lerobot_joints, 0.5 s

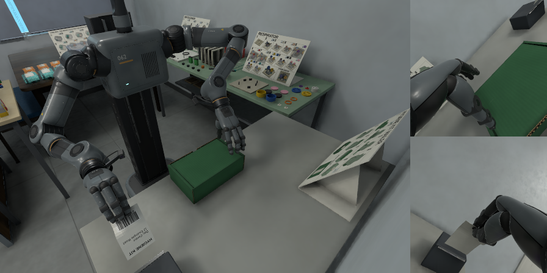R joints 1 45 -11 107 -25 -23 69, 647 -337 997, 77 -1 -64, 64 -2 77, 0, tips 17 39 122, 24 50 125, 6 51 124, -13 47 119. L joints 72 68 -90 123 30 -51 82, 575 85 931, 13 -4 -99, -95 27 -14, 96, tips 17 13 122, 29 -106 124, 6 -107 125, -18 -107 121. Torso joints 639. Base. Camera 1012 -360 1458, -62 48 -62, 64 77 -4
{"right_j1.pos": 0.5, "right_j2.pos": 45.1, "right_j3.pos": -10.9, "right_j4.pos": 107.3, "right_j5.pos": -25.2, "right_j6.pos": -22.7, "right_j7.pos": 69.3, "right_grip.pos": 0, "right_thumb_x.pos": 17.0, "right_thumb_y.pos": 38.8, "right_thumb_z.pos": 122.2, "right_index_x.pos": 23.7, "right_index_y.pos": 50.1, "right_index_z.pos": 124.5, "right_middle_x.pos": 5.6, "right_middle_y.pos": 51.2, "right_middle_z.pos": 123.9, "right_ring_x.pos": -12.6, "right_ring_y.pos": 47.0, "right_ring_z.pos": 119.3, "left_j1.pos": 72.2, "left_j2.pos": 67.6, "left_j3.pos": -89.7, "left_j4.pos": 123.1, "left_j5.pos": 29.6, "left_j6.pos": -51.4, "left_j7.pos": 82.1, "left_grip.pos": 100, "left_thumb_x.pos": 17.0, "left_thumb_y.pos": 13.3, "left_thumb_z.pos": 121.7, "left_index_x.pos": 29.1, "left_index_y.pos": -105.9, "left_index_z.pos": 123.5, "left_middle_x.pos": 5.6, "left_middle_y.pos": -106.8, "left_middle_z.pos": 124.8, "left_ring_x.pos": -18.0, "left_ring_y.pos": -106.8, "left_ring_z.pos": 120.8, "t1.pos": 639.2, "forward.pos": 0.0, "left.pos": 0.0, "turn_left.pos": 0.0}

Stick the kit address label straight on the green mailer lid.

{"right_j1.pos": -1.4, "right_j2.pos": 37.6, "right_j3.pos": -19.7, "right_j4.pos": 119.5, "right_j5.pos": -35.7, "right_j6.pos": -36.0, "right_j7.pos": 68.3, "right_grip.pos": 0, "right_thumb_x.pos": 19.1, "right_thumb_y.pos": 51.8, "right_thumb_z.pos": 117.4, "right_index_x.pos": 22.8, "right_index_y.pos": 40.0, "right_index_z.pos": 120.3, "right_middle_x.pos": 5.6, "right_middle_y.pos": 46.3, "right_middle_z.pos": 121.0, "right_ring_x.pos": -12.7, "right_ring_y.pos": 47.0, "right_ring_z.pos": 119.3, "left_j1.pos": 72.2, "left_j2.pos": 67.6, "left_j3.pos": -89.7, "left_j4.pos": 123.2, "left_j5.pos": 29.6, "left_j6.pos": -51.5, "left_j7.pos": 82.1, "left_grip.pos": 100, "left_thumb_x.pos": 17.2, "left_thumb_y.pos": 13.3, "left_thumb_z.pos": 121.7, "left_index_x.pos": 29.5, "left_index_y.pos": -106.0, "left_index_z.pos": 123.7, "left_middle_x.pos": 5.6, "left_middle_y.pos": -107.0, "left_middle_z.pos": 124.8, "left_ring_x.pos": -18.2, "left_ring_y.pos": -106.6, "left_ring_z.pos": 120.6, "t1.pos": 639.1, "forward.pos": -0.1, "left.pos": 0.0, "turn_left.pos": 0.0}
